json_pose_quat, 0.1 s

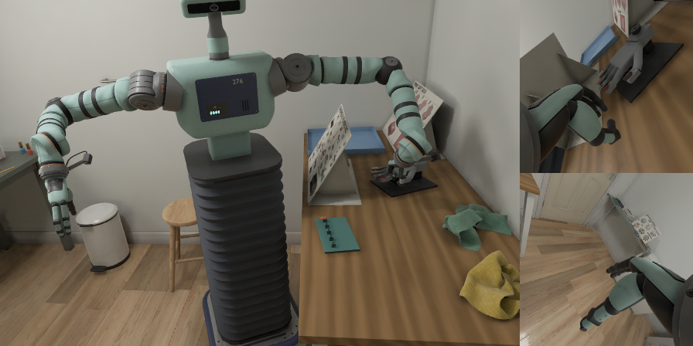R 285 -477 223, 0 0 -100, 100 0 0, 81, tips 13 -10 103, 18 89 104, 3 90 105. L 240 508 96, -3 0 -100, 100 -7 -3, 10, tips 15 -23 91, 14 -56 92, 6 -37 62. Base. Camera 1165 -184 676, -88 21 -42, 27 96 -8
{"right": {"position": [0.285, -0.477, 0.223], "rotation": [0.001, -0.707, -0.707, 0.001], "gripper": 0.081, "thumb": [0.013, -0.010, 0.103], "index": [0.018, 0.089, 0.104], "middle": [0.003, 0.090, 0.105]}, "left": {"position": [0.240, 0.508, 0.096], "rotation": [0.010, -0.732, -0.681, 0.011], "gripper": 0.010, "thumb": [0.015, -0.023, 0.091], "index": [0.014, -0.056, 0.092], "middle": [0.006, -0.037, 0.062]}, "base": [0.000, 0.000, 0.000]}

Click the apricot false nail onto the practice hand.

{"right": {"position": [0.285, -0.478, 0.222], "rotation": [0.001, -0.707, -0.707, 0.000], "middle": [0.003, 0.089, 0.105]}, "left": {"position": [0.271, 0.443, 0.084], "rotation": [0.016, -0.750, -0.661, 0.011], "thumb": [0.014, -0.023, 0.091]}}
